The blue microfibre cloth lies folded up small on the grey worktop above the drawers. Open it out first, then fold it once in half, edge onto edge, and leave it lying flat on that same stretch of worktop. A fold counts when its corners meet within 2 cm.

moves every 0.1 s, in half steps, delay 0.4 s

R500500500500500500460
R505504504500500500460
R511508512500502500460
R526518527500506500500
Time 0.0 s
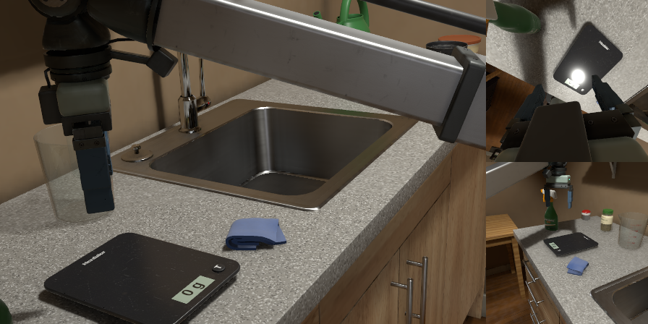C521 R455568415500600500479500598094e478519411

R543530545500510500460
R556540560500512500460
R564546570500512500460
R567550573500514500500
R569550572500514500500
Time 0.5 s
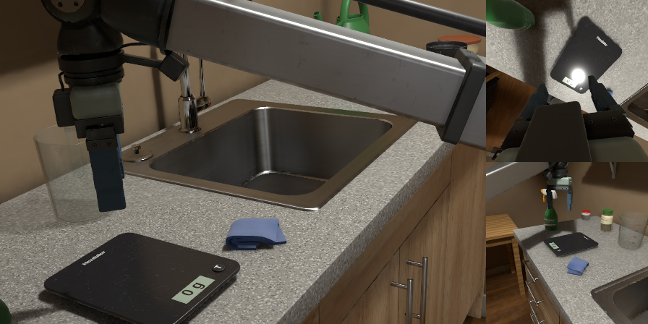C521 R459571419500600500482500598076e481520414

R570550573500514500500
R570552573500514500500
R563550568500514500500
R558546564502512499500
R545536548502508499500
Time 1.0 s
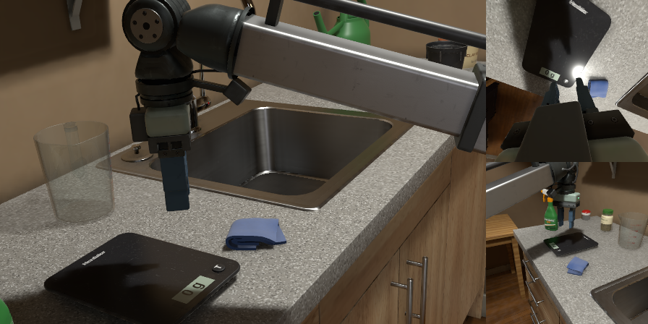C521 R476583437500600500494500600032e497532429

R531524531500506500500
R516512516500504500500
hold
R501500502
hold
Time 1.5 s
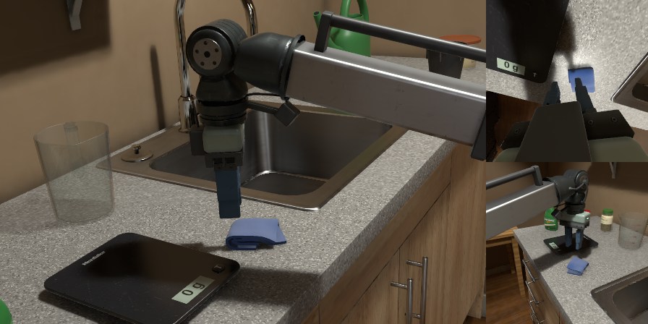C521 R490594451500600500503500600032e512543443

hold
R500502500
R500508500500498500500
R501520497500496500500
R503530496500494500500
R501536497
R500536500500498500500
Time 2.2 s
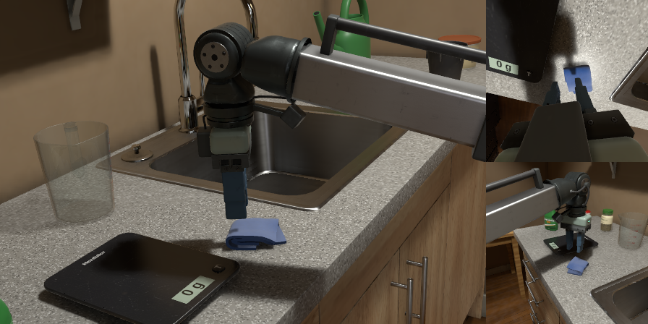C521 R492596454500600500505500600032e515544445

R500530500
R500520500
R500512500
hold
hold
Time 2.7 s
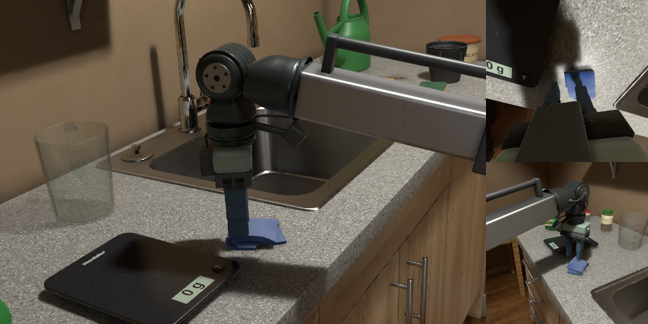C521 R492603453500600500502500600032e515551445

R500500500500500500468
hold
hold
hold
hold
hold
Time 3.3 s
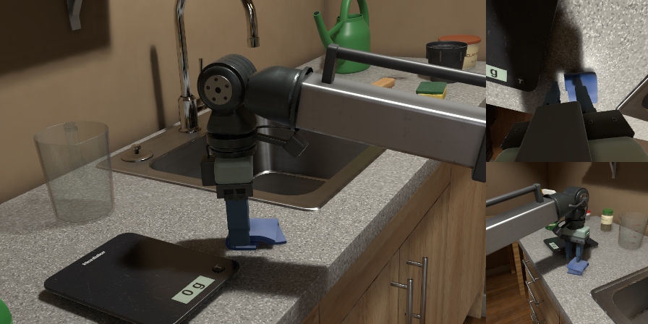C521 R492606453500600500502500600032e515553445

hold
hold
R500498500
R500494500
R500486500
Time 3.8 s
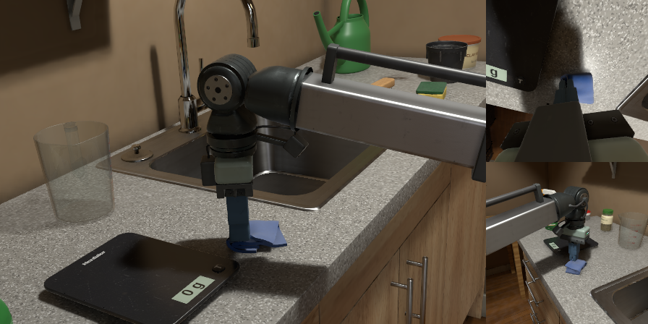C521 R492606453500600500502500600002e515553445

R499474498
R499460498
R496444497
R495436496
R494438494
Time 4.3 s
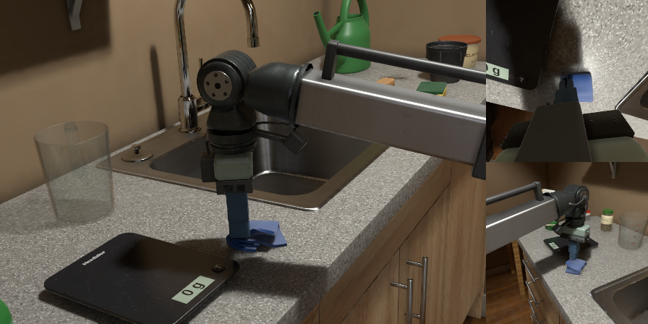C521 R492604453500600500502500600002e515552445

R495444491500506500500
R492454490500518500500
R492456489500528500500
R489462488500534500500
R489466488500532500500
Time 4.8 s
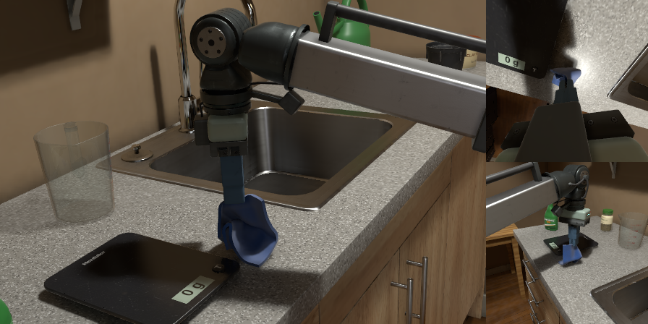C521 R491590452500600500502500600002e514540444

R492474489500524500500
R496484493500514500500
R498494496500508500500
hold
hold
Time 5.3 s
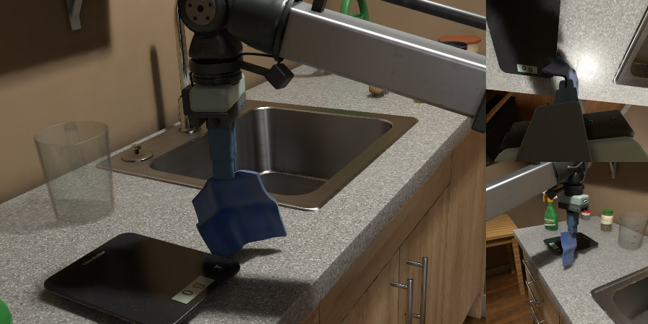C521 R488579449500600500526500596002e511530442

hold
hold
hold
hold
hold
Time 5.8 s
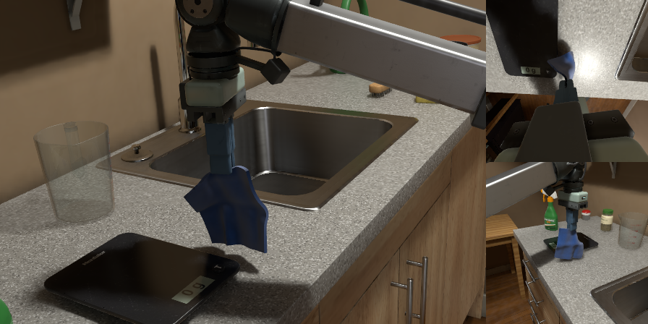C521 R488578448500600500531500595002e511528441

hold
hold
hold
hold
R501506502
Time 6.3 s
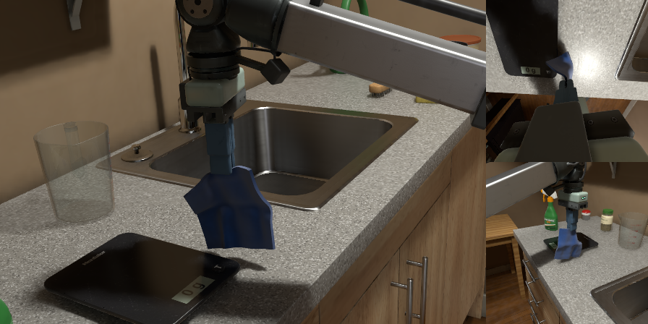C521 R488578448500600500531500595002e511528441

R501514506
R504528516
R507538526
R512542534
R515544544
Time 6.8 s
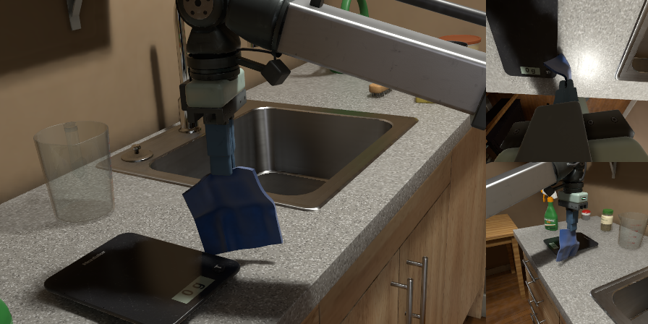C521 R488579449500600500531500595002e511529441

R516546550
R515544549
R515542549
R515542549
R514542547
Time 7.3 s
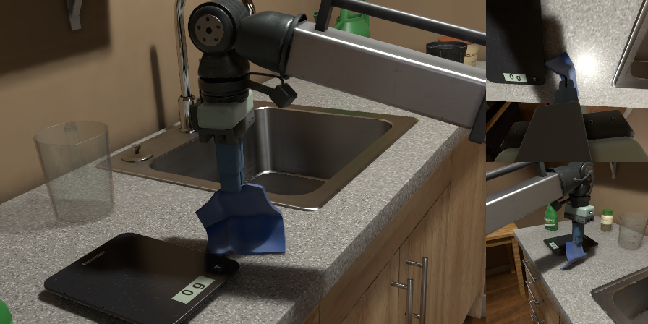C521 R491589457500600500531500595002e513537447

R514542542
R512542539
R512536534
R509528529
R506520524500500500523
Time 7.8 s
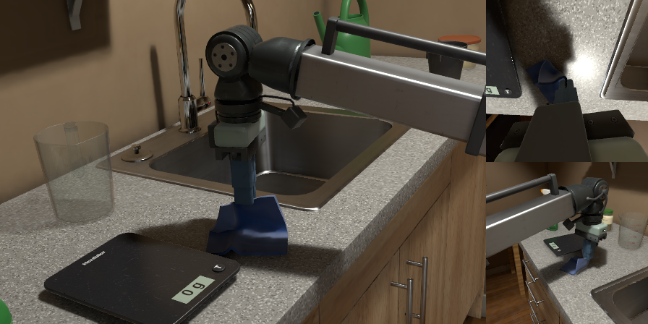C521 R494599468500600500531500595002e517547458

R504510516
R503502510500500500530
R504498507
R503494510
R502488508
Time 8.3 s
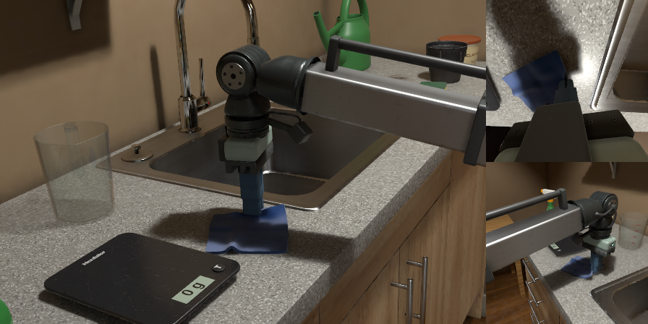C521 R497608477500600500531500595002e519555466

R501480506
R501476502
R501478502
R500486500
hold
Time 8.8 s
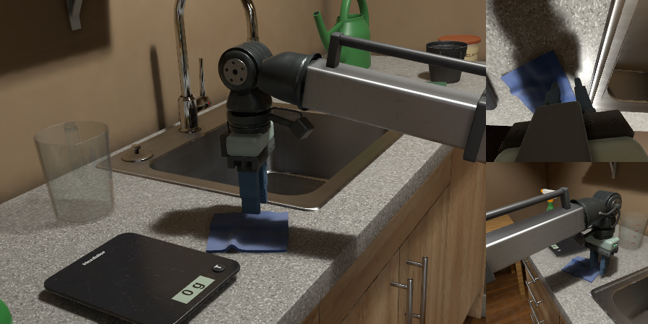C521 R498606479500600500531500595032e520554468

hold
hold
R497504499500492500500
R493510499500482500500
R490516499500472500500
R490520499500470500500
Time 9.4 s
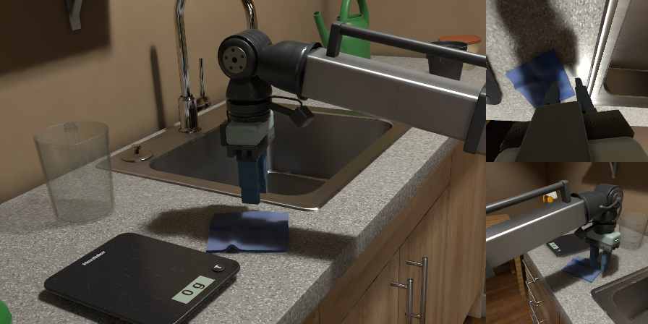C521 R498603480500600500531500595032e520550468

R493524499500480500500
R497528499
R499524498
R499516498
R500508500
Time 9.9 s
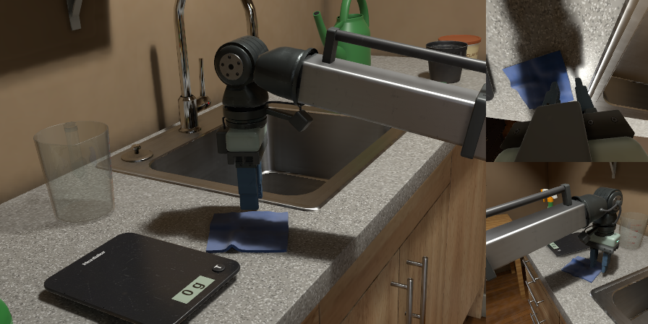C521 R496605479500600500514500599032e518553468

hold
R500504500500500500468
hold
hold
hold
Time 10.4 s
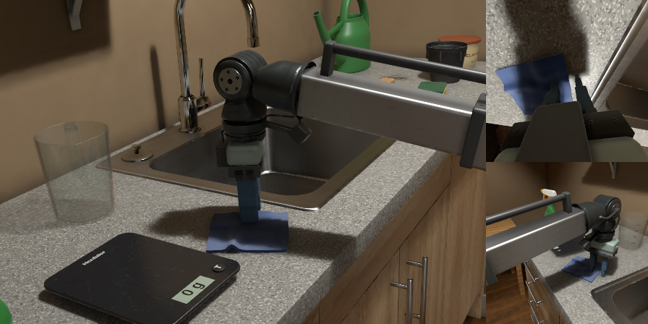C521 R496610479500600500511500599032e518557468

hold
R499504503502500499500
hold
hold
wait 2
R500502500
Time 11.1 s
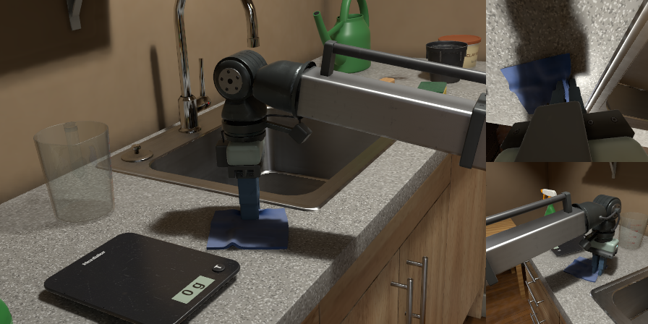C521 R496610479500600499511501599008e518557468

R502496499
R502484495
R500468488
R497458479
R498458467
R497470454
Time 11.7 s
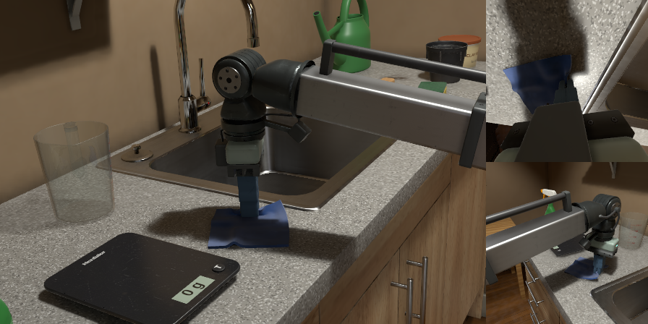C521 R496609479500600500510500599003e518556468

R495482446500498500500
R495498446
R496512447
R497524456
R498530467
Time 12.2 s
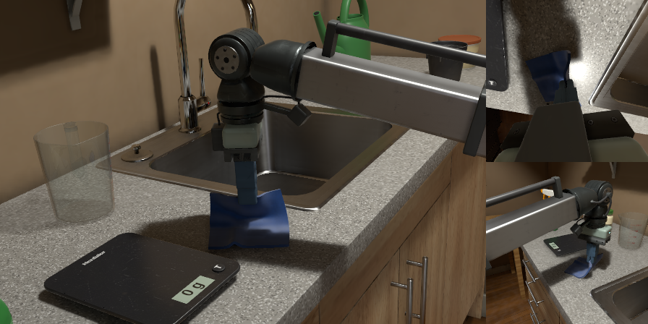C521 R495600471500600500510500599003e517548462

R497530479
R499522487
R499514494
hold
R500502500
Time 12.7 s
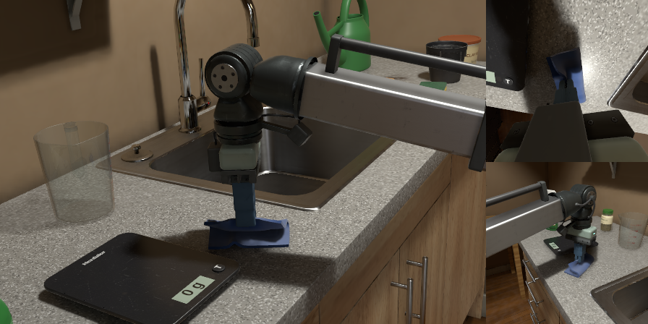C521 R494605459500600500510500600003e517551451

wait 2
R503500501500500500519
R504500500500500500525
R503498496
R501492493
R499480494
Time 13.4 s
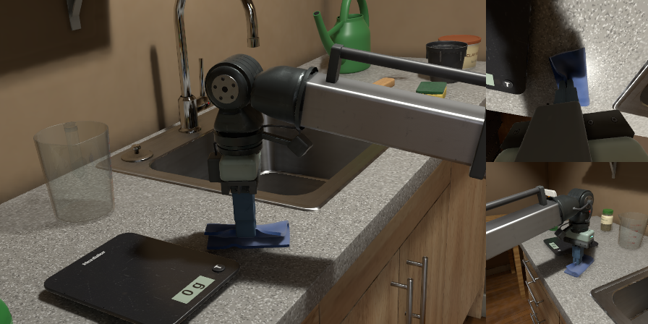C521 R494607458500600500510500600003e517554449

R500464496
R503442494
R511424492500500500540
R524412489500500500540
R533414486500500500540
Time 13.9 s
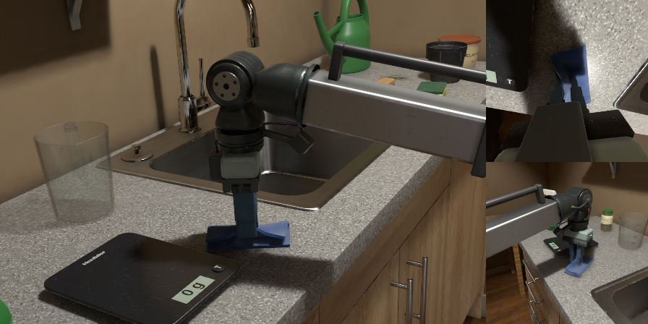C521 R495605457500600500510500600022e518553448

R539424483500500500540
R535440485500500500539
R526458490
R516476496
R508488498
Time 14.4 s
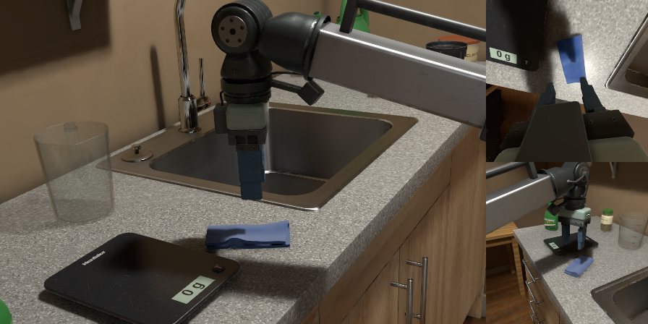C521 R499586455500600500510500600055e521536446

hold
hold
hold
hold
hold
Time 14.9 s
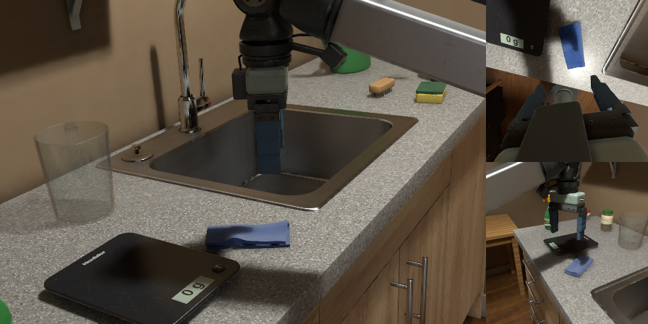C521 R505576452500600500510500600093e527527444

hold
hold
hold
hold
hold
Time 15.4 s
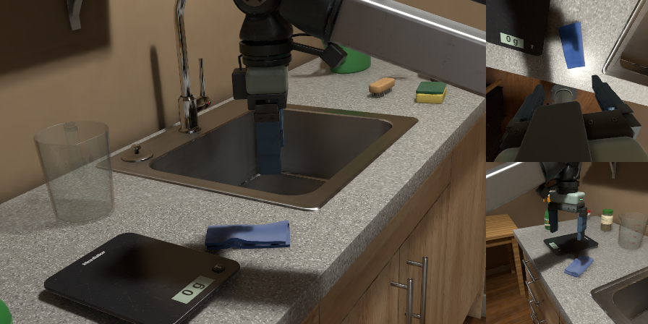C521 R505576452500600500510500600094e527527444

hold
hold
hold
hold
hold
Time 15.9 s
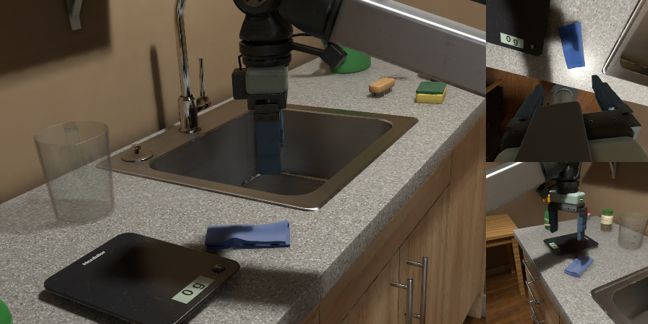C521 R505576452500600500510500600094e527527444

done
